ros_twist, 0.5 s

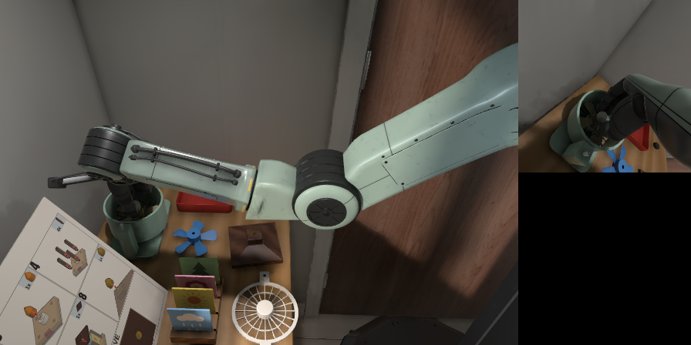R 762 -165 833, -1 0 -100, 19 -98 0, 26, tips 19 34 148, 31 78 150, 8 79 149, -14 49 80. Base. Camera 468 411 1426, 3 -76 -65, -100 -4 0

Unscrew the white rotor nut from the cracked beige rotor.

twist: {linear: {x: 0.000, y: -0.002, z: 0.000}, angular: {x: 0.00, y: 0.00, z: 0.00}}
gripper: {position: 0.015}
thumb: {thumb_x: 0.000, thumb_y: 0.010, thumb_z: -0.002}
index: {index_x: 0.000, index_y: -0.016, index_z: 0.000}
middle: {middle_x: 0.000, middle_y: -0.013, middle_z: 0.001}
ring: {ring_x: 0.000, ring_y: 0.000, ring_z: 0.000}
cmd_vel: {linear: {x: 0.000, y: 0.000}, angular: {z: 0.000}}
